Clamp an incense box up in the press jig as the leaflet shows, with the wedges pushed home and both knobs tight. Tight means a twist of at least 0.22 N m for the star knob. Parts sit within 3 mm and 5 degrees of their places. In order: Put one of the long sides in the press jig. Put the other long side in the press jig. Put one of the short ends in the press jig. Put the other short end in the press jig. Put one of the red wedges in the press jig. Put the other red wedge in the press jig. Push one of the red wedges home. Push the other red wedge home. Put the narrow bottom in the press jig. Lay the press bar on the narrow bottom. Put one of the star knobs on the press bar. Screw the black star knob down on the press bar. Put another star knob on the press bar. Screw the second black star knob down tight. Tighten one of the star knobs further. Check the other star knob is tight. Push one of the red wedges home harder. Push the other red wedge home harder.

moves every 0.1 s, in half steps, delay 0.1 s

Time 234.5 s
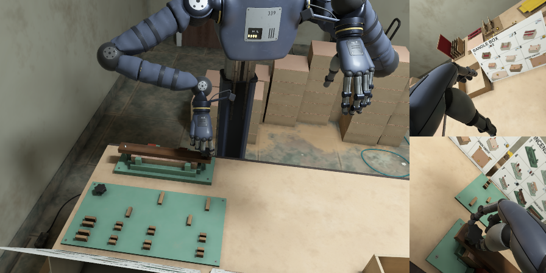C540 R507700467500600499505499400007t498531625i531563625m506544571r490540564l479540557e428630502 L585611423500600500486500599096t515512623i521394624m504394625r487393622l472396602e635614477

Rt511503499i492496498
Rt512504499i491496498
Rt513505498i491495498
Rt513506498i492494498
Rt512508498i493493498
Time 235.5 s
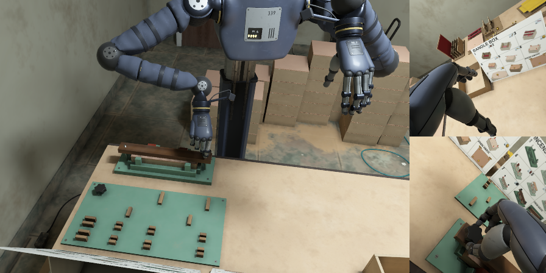C540 R507700467500600499505499400024t515520625i514574625m506544571r490540564l479540557e428630502 L585611423500600500486500599096t515512623i521394624m504394625r487393622l472396602e635614477

Rt484502500i515497500
Rt480508500i519493500
Rt485510499i514491500
Rt495510499i506491499
Rt504511500i497490499
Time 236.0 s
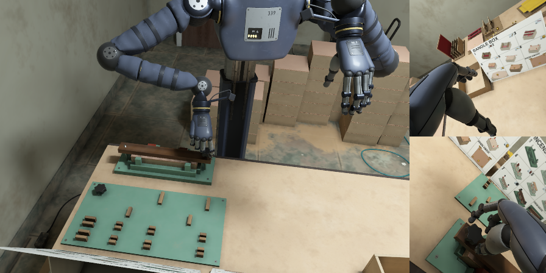C540 R507700467500600499505499400016t494525624i534568625m506544571r490540564l479540557e428630502 L585611423500600500486500599096t515512623i521394624m504394625r487393622l472396602e635614477

Rt508511500i494489498
Rt508506501i494493499
Rt508504500
Rt509503500i494495498
Rt510503500i493495498
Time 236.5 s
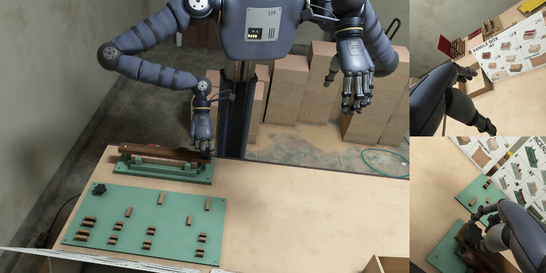C540 R507700467500600499505499400008t499530625i531564625m506544571r490540564l479540557e428630502 L585611423500600500486500599096t515512623i521394624m504394625r487393622l472396602e635614477

Rt511503499i491496497
Rt513504499i491495498
Rt513506498i491494498
Rt512507498i492493498
Rt510509498
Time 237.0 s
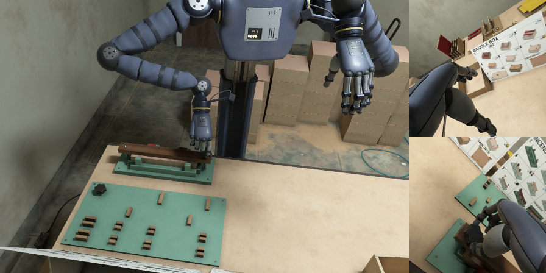C540 R507700467500600499505499400017t509524625i519569625m506544571r490540564l479540557e428630502 L585611423500600500486500599096t515512623i521394624m504394625r487393622l472396602e635614477

Rt505498500i496503500
Rt502495500i498506500
Rt501495500i499507500
Rt496496500i504504500
Rt487500500i512500500
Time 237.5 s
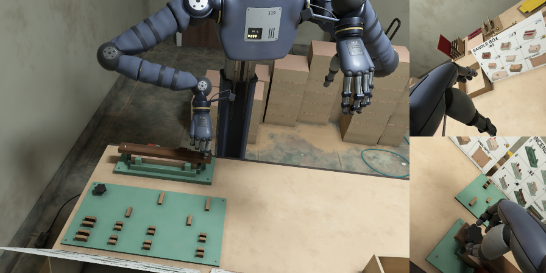C540 R507700467500600499505499400026t515519625i514575625m506544571r490540564l479540557e428630502 L585611423500600500486500599096t515512623i521394624m504394625r487393622l472396602e635614477

R500502500t481506500i518494500
Rt482509499i517491500
Rt491510499i509491500
Rt500511500i500490499
Rt507512500i495489498
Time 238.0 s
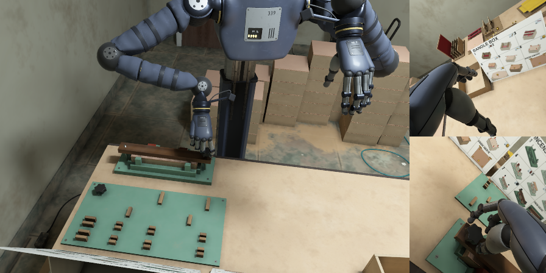C540 R507700467500600499505499400013t494527624i534566625m506544571r490540564l479540557e428630502 L585611423500600500486500599096t515512623i521394624m504394625r487393622l472396602e635614477

Rt509508501i494491498
Rt509505500
Rt509504500i494494498
Rt510504499i493495498
Rt511504499i491495498
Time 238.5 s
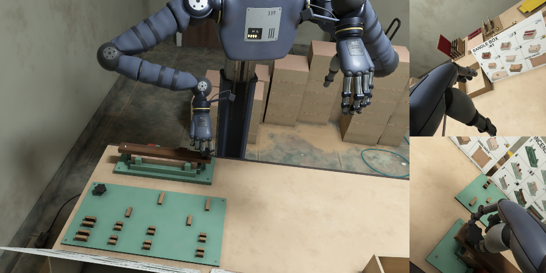C540 R507700467500600499505499400010t499529625i531564625m506544571r490540564l479540557e428630502 L585611423500600500486500599096t515512623i521394624m504394625r487393622l472396602e635614477

Rt512504499i491495498
Rt513505499i491494498
Rt512507498i492493498
Rt511508498i494493498
Rt506498500i495502500
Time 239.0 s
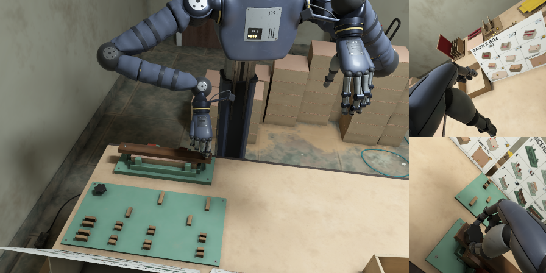C540 R507700467500600499505499400018t511523625i518569625m506544571r490540564l479540557e428630502 L585611423500600500486500599096t515512623i521394624m504394625r487393622l472396602e635614477

Rt504496500i498504500
Rt502495500i498506500
Rt498496500i501505500
Rt490498500i508502500
Rt483503500i516496500
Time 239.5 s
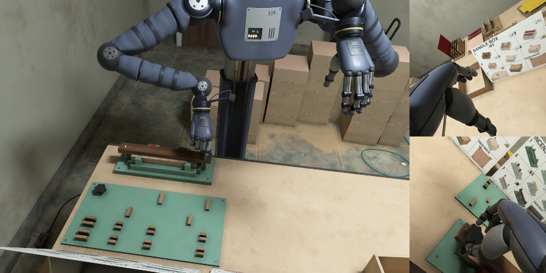C540 R507700467500600499505499400026t514518625i515575625m506544571r490540564l479540557e428630502 L585611423500600500486500599096t515512623i521394624m504394625r487393622l472396602e635614477

Rt481508499i519492500
Rt487510499i513491500
Rt497511500i504491499
Rt505512500i496489498
Rt508512500i493489498
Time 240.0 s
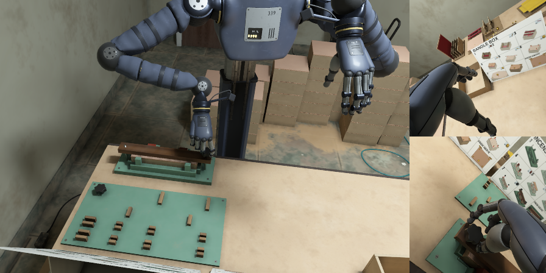C540 R507700467500600499505499400011t495528625i534565625m506544571r490540564l479540557e428630502 L585611423500600500486500599096t515512623i521394624m504394625r487393622l472396602e635614477

Rt508506500i494492498
Rt509505500i494493498
Rt510504500i493494498
Rt511504500i492495498
Rt512504499i491495498
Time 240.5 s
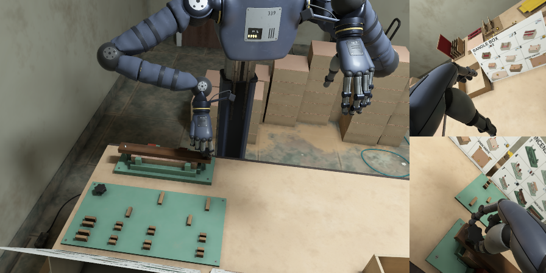C540 R507700467500600498505498400010t501529625i529565625m506544571r490540564l479540557e428630502 L585611423500600500486500599096t515512623i521394624m504394625r487393622l472396602e635614477

Rt512504498i491494497
Rt512505498i491493498
Rt511507498i493492498
Rt509508498
Rt504497500i497503500
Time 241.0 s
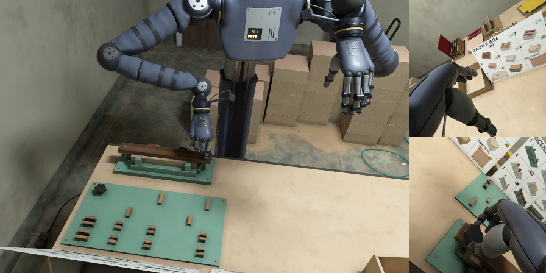C540 R507700467500600499505499400017t513524625i516569625m506544571r490540564l479540557e428630502 L585611423500600500486500599096t515512623i521394624m504394625r487393622l472396602e635614477

Rt502493500i498506500
Rt500493500i499506500
Rt493496500i505503500
Rt485501500i513498500
Rt481507500i519493500
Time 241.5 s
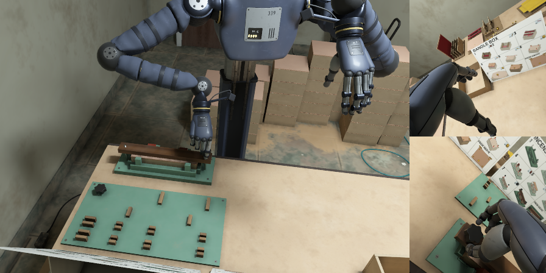C540 R507700467500600499505499400027t512518625i517575625m506544571r490540564l479540557e428630502 L585611423500600500486500599096t515512623i521394624m504394625r487393622l472396602e635614477

Rt483509499i516492500
Rt493510500i508491500
Rt502511500i499490499
Rt508512500i494489498
Rt509508501i493491498
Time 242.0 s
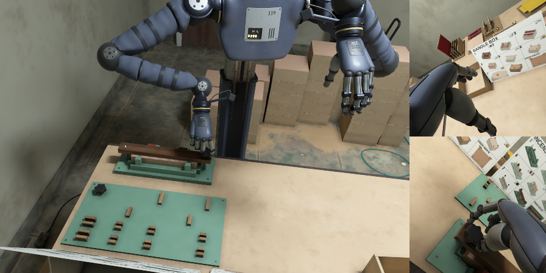C540 R507700467500600499505499400010t496529625i534564625m506544571r490540564l479540557e428630502 L585611423500600500486500599096t515512623i521394624m504394625r487393622l472396602e635614477

Rt509505501i494493498
Rt510504500i493493498
Rt511505499i492494497
Rt512505498i491494497
Rt512506498i490494497
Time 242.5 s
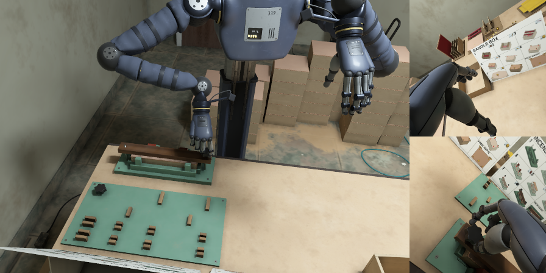C540 R507700467500600499505499400013t502527625i528567625m506544571r490540564l479540557e428630502 L585611423500600500486500599096t515512623i521394624m504394625r487393622l472396602e635614477

Rt512506498i491493498
Rt512508498i492492498
Rt510509498i495491498
Rt505498500i496501500
Rt502496500i498504500
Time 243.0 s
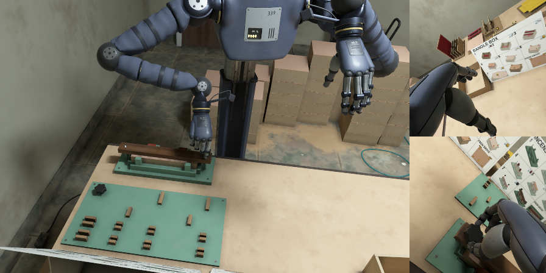C540 R507700467500600499505499400019t514523625i515570625m506544571r490540564l479540557e428630502 L585611423500600500486500599096t515512623i521394624m504394625r487393622l472396602e635614477

Rt501494500i499505500
Rt497496500i503504500
Rt489499500i510501500
Rt482505500i517495500
Rt481509500i518491500
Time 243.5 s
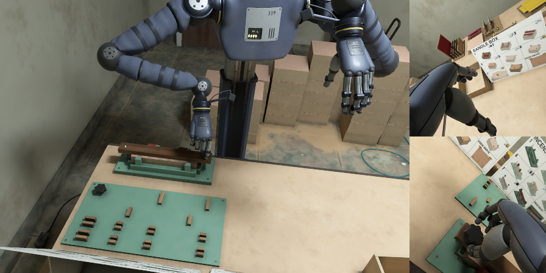C540 R507700467500600499505499400027t509518625i520575625m506544571r490540564l479540557e428630502 L585611423500600500486500599096t515512623i521394624m504394625r487393622l472396602e635614477

Rt489510499i511491499
Rt499511500i502490499
Rt506512500i495489498
Rt508511500i493489498
Rt509506500i494492498
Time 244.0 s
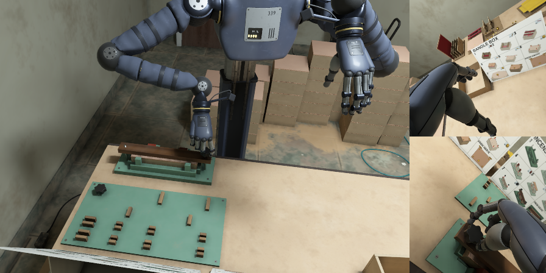C540 R507700467500600499505499400009t496530625i534564625m506544571r490540564l479540557e428630502 L585611423500600500486500599096t515512623i521394624m504394625r487393622l472396602e635614477

Rt510505500i494493498
Rt511504500i493494498
Rt512505500i491494498
Rt512504499i491495498
Rt513504498i491494497
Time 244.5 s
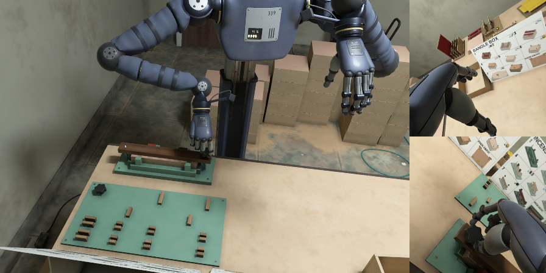C540 R507700467500600498505498400013t502528625i527567625m506544571r490540564l479540557e428630502 L585611423500600500486500599096t515512623i521394624m504394625r487393622l472396602e635614477

Rt512506498i491493498
Rt512507498i493492498
hold
Rt504496500i497503500
Rt502493500i498505500
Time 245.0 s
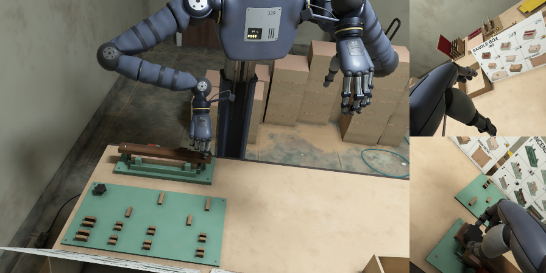C540 R507700467500600499505499400018t514524624i515570625m506544571r490540564l479540557e428630502 L585611423500600500486500599096t515512623i521394624m504394625r487393622l472396602e635614477

Rt500493500i500505500
Rt493496500i507503500
Rt484502500i515498500
Rt480508500i519493500
Rt485510500i514491500
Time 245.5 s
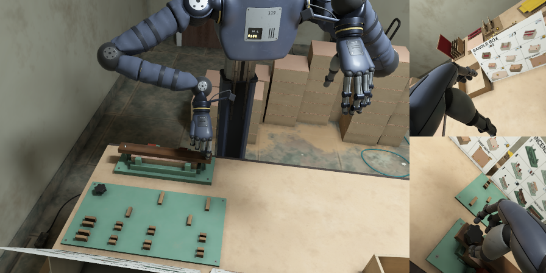C540 R507700467500600499505499400025t504518625i524574625m506544571r490540564l479540557e428630502 L585611423500600500486500599096t515512623i521394624m504394625r487393622l472396602e635614477

Rt495511500i506490500
R500500500t504512500i497489499
Rt508512500i494489498
Rt509506501
Rt509505500i495494498
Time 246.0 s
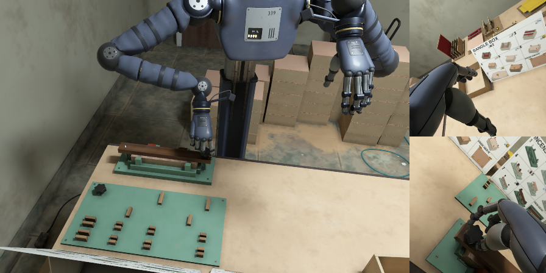C540 R507700467500600499505499400008t496530625i532563625m506544571r490540564l479540557e428630502 L585611423500600500486500599096t515512623i521394624m504394625r487393622l472396602e635614477

Rt510504500i494494498
Rt511504499i492495497
Rt513504499i491495498
Rt513505499i490495498
Rt514507498i491494498
